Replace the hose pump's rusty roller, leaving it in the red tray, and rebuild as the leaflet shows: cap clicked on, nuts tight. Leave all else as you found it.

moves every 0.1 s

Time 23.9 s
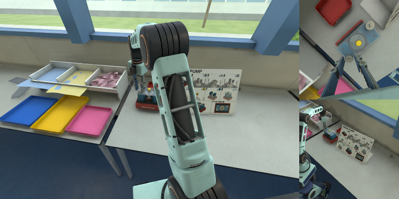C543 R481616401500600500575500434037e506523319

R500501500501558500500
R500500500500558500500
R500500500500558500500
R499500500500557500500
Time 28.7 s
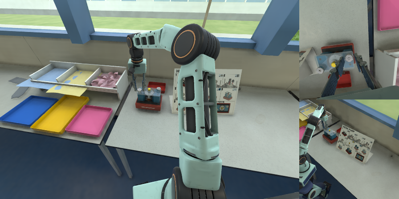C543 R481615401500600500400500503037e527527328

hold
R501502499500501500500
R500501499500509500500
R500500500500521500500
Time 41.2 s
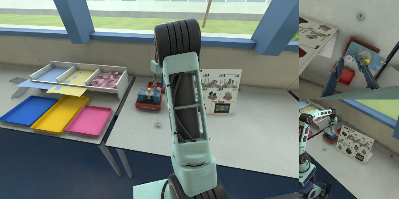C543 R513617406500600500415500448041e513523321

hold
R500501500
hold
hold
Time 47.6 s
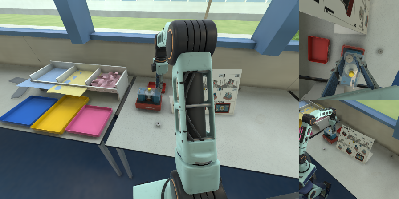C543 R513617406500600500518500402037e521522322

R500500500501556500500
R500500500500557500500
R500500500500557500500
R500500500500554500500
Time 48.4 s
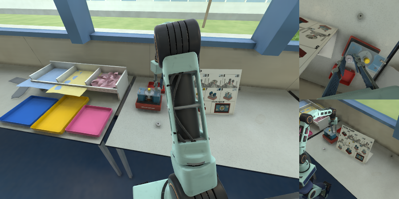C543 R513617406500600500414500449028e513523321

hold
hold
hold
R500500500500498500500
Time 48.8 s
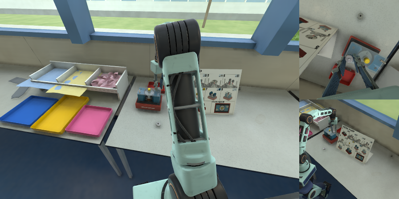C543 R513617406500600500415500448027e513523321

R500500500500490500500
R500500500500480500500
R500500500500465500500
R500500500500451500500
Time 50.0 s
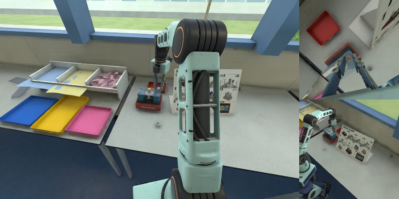C543 R513617406500600501589500455027e525522322

R500499501499442500500
R500499501499443500500
R500498501500443500500
R500498501500442500500
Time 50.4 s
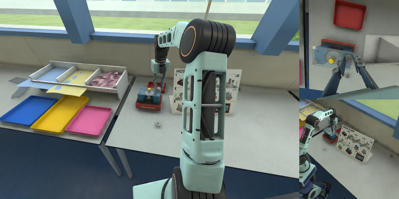C543 R513617405500600500593500538027e530523322

R500498501500443500500
R500498501500442500500
R500498501500443500500
R500498501500443500500e515504503
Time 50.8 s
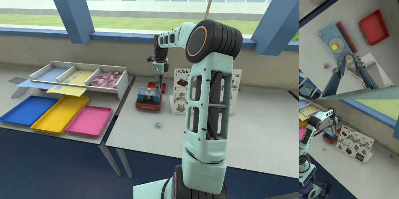C543 R513617406500600500531500595027e535524323

R500498500500442500500
R500498500499443500500
R500498500499442500500
R500498500499442500500
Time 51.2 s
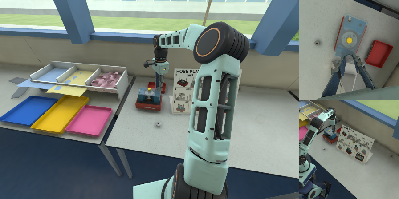C543 R513617406500600500448500586027e541526324

R500498500499444500500
R500497500499446500500
R500497500499457500500
R500497500499472500500
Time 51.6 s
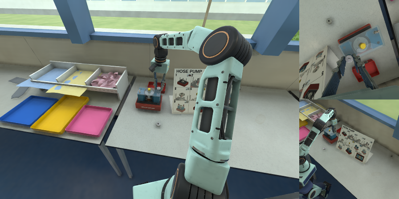C543 R513616406500600500405500531027e546528326

R500497500500486500500
hold
hold
R500497500500500500515
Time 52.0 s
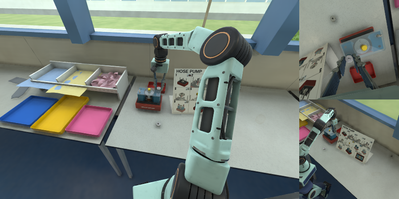C543 R513616406500600500403500524028e547529326

R500497500500500500509
hold
R500502499
R500502499500502500500
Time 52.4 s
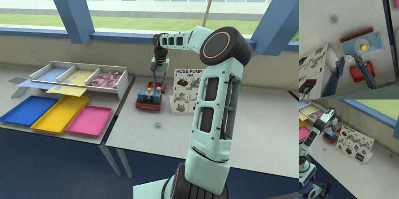C543 R513616406500600500403500524037e546529326

R500501500500510500500
R500500500500521500500e498499499
R500500500501536500500
R500500500501549500500
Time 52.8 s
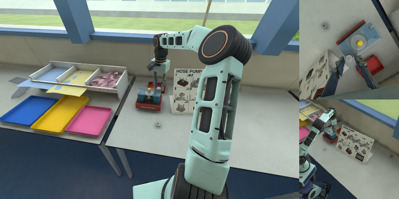C543 R513616406500600500421500561037e545528325

R499500500500554500500
R500500500500557500500
R501500500500557500500
R500500499501557500500
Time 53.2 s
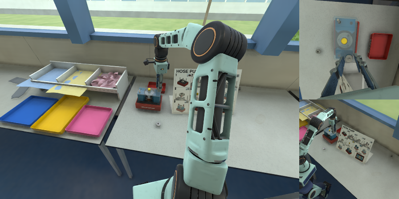C543 R513616406500600500493500600037e539525324

R500500500501557500500
R500499500500558500500
R500500500500556500500
R500501500500557500500
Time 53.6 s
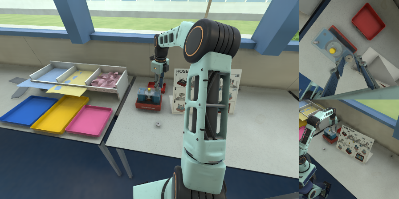C543 R513616406500600500572500570037e533523323

R500500500500558500500e491498499
R500500500500557500500
R500500500500558500500
R499500500501557500500
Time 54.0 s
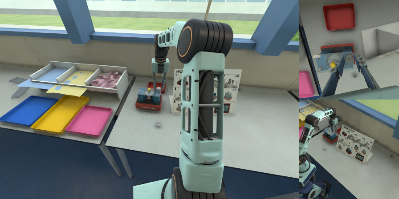C543 R513617406500600500600500491037e529523322

R500500500501557500500
R500501500500558500500
R500501500500556500500
R500500500500557500500
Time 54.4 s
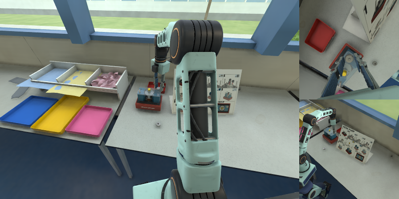C543 R513617406500600500559500419037e523522322

R500499500501558500500
R500500500501558500500
R500501500500558500500
R500501500500557500500
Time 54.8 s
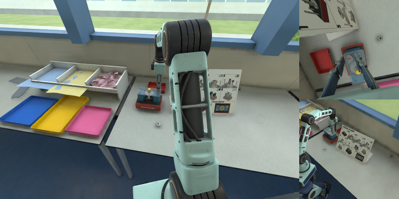C543 R513617406500600500475500403037e518522321

R500501500500556500500
R500500500500553500500e492501499
R500500500500542500500
R500500500500529500479
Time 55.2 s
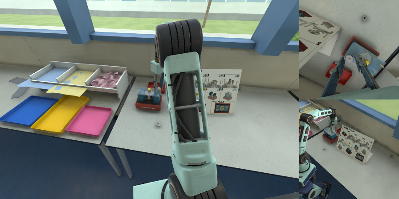C543 R513617406500600500419500442037e514523321

R500500500500514500500
hold
hold
R500500500500500500500
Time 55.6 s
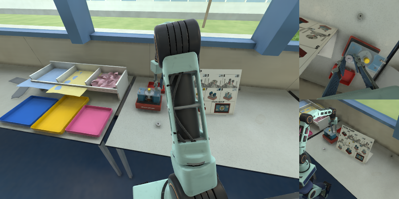C543 R513617406500600500414500448028e513523321

hold
R500500500500498500500
R500500500500490500500
R500500500500480500500
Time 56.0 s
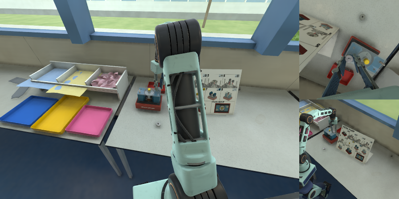C543 R513617406500600500420500440027e514523321

R500500500500464500500
R500500500500451500500
R500500500500445500500
R500499500500442500500
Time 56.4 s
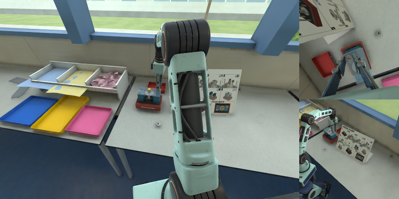C543 R513617406500600500480500402027e517522321

R500499500500443500500
R501499500500442500500
R501499500500442500500
R501499501500443500500
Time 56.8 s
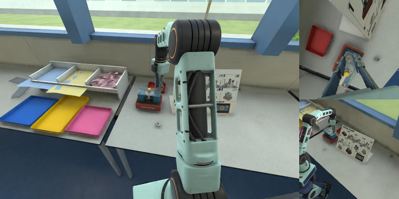C543 R513617406500600500561500421027e522522321

R500499501500443500500e514502502
R500499501500442499500
R500498501500443499500
R500498501500442500500
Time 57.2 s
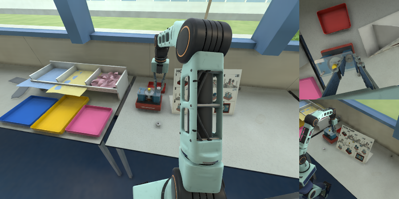C543 R513617405500600500600500496027e528522322

R500498501499442500500
R500498501500443499500
R500498501500443500500
R500498501500443500500
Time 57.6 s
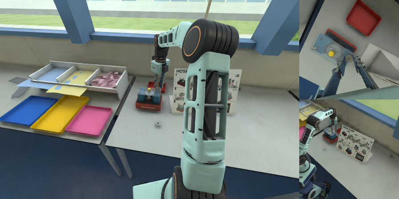C543 R513616406500600500568500573027e532523323

R500498501500441500500e515503503
R500498501500443500500
R500498501500443500500
R500498501499443500500
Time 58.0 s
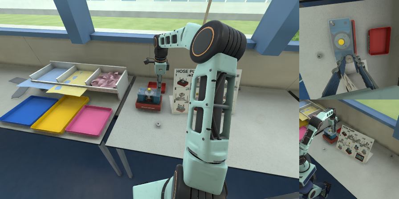C543 R513617406500600500489500599027e538525324

R500497501499442500500
R500497500499443500500
R500497500499443500500
R500497500499445500500e515508504
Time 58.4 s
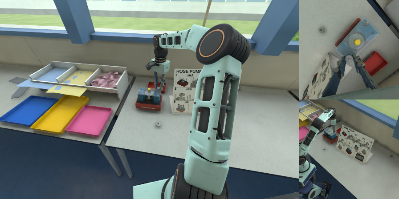C543 R513616406500600500418500557027e543527325

R500497500500457500500
R500497500500472500500
R500497500500485500500
hold
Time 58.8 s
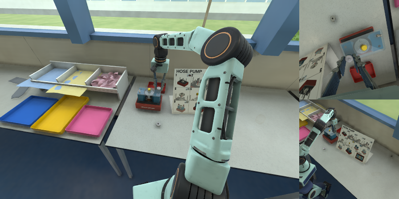C543 R513616406500600500403500524027e547529326

hold
R500497500500501500514
R500497500500501500509
hold
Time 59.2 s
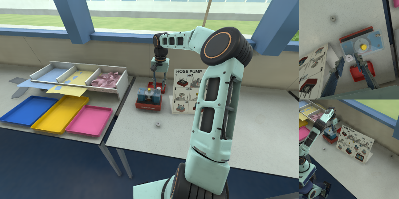C543 R513615406500600500403500524037e547529326

hold
R500501499500501500500
R500501499500509500500
R500501500500520500500
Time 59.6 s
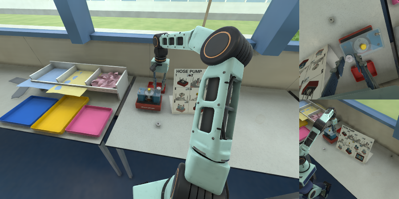C543 R513616406500600500406500533037e547529326

R500501501500536500500
R500500500500550500500
R500499500501556500500
R500500500501557500500
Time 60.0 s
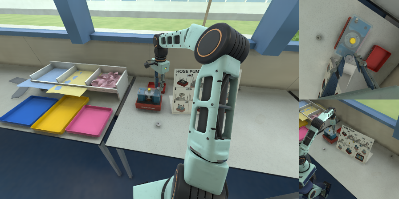C543 R513616406500600500452500588037e542526325

R500500500501558500500
R500500500500558500500
R500500500500557500500
R500500500500557500500
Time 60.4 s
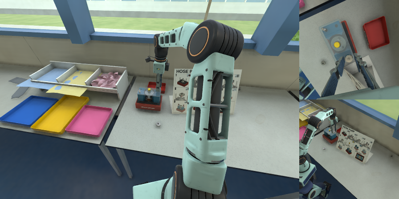C543 R513616406500600500536500593037e536524323

R500500500501557500500
R500500500501558500500e491498498
R500500499500557500500
R500500500500557500500
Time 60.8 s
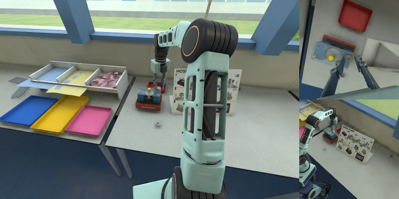C543 R513616406500600500594500534037e531523322

R499500500500558500500
R500501500500558500500
R501501500501557500500
R500500500501557500500
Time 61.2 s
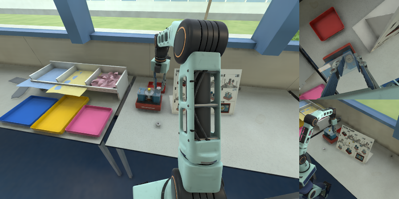C543 R513616406500600500587500451037e526522322

R500500500501557500500
R500500500500558500500
R500500500500558500500
R500500500500558500500
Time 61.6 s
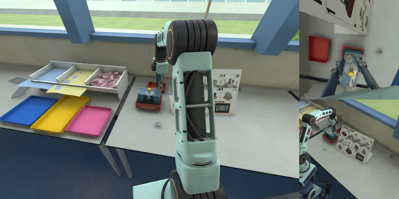C543 R513616406500600500520500402037e521522321

R500500500501557500500
R500500500501559500500
R500500500500558500500
R500501500500553500500
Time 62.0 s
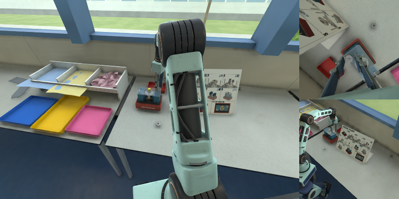C543 R513616406500600500438500421037e515522321

R500501500500542500500
R499500499500528500479
R500500500500515500500e501499499
hold
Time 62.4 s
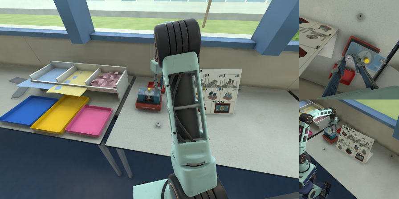C543 R513617406500600500414500449028e513523321

hold
hold
hold
R500500500500498500500
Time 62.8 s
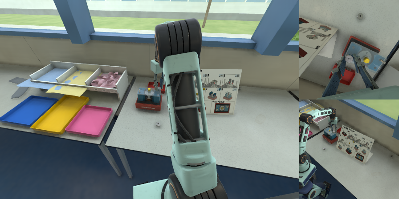C543 R513617406500600500414500448027e514523321

R500500500500490500500
R500500500500479500500
R500500500500464500500
R500500500500451500500
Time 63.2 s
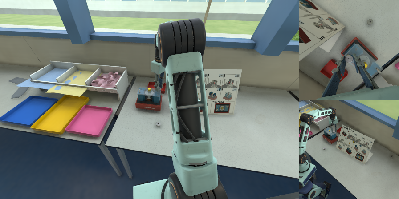C543 R513617406500600500442500418027e515522321

R500500500500445500500
R500500500500443500500
R500500500500442500500
R500499500500443500500
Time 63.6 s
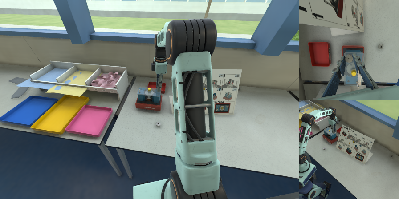C543 R513617406500600500523500403027e520522321

R500499500500443500500
R500499500500442499500
R500499501500441499500
R500499501499442500500
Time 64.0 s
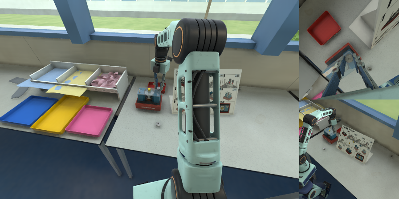C543 R513616406500600501589500455027e525522321

R500499501499443500500
R500499501499443499500e515503503
R500498501500442499500
R500498501500443500500
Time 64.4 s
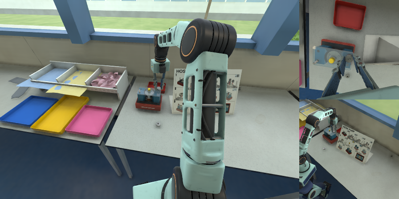C543 R513616405500600500592500538027e531523322

R500498501500443500500
R500498501500443500500
R500498501500443500500
R500498501500442500500
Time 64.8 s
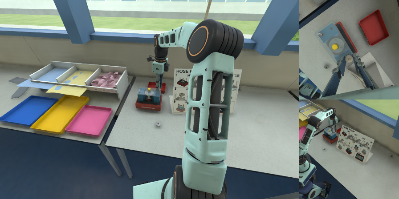C543 R513616406500600500531500595027e536524323

R500498501499442500500
R500498501499443500500
R500498500499443500500
R500498500499442500500
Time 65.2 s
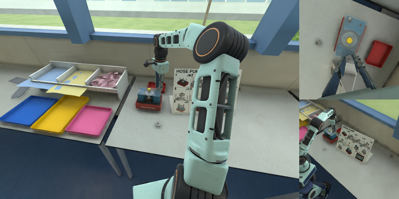C543 R513616406500600500448500586027e541526324

R500498500499444500500e515508504
R500498500499446500500
R500497500499458500500
R500497500500472500500
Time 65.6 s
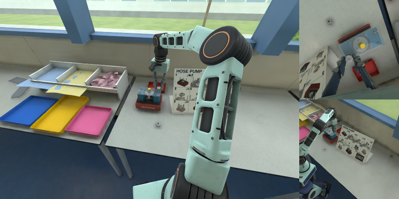C543 R513616406500600500405500532027e546529326

R500497500500485500500
hold
hold
R500498500500500500515
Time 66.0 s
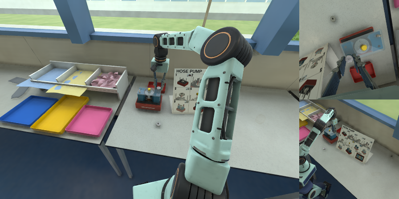C543 R513616406500600500403500524028e547529326

R500498500500500500509
R500499499
hold
R500501499500502500500
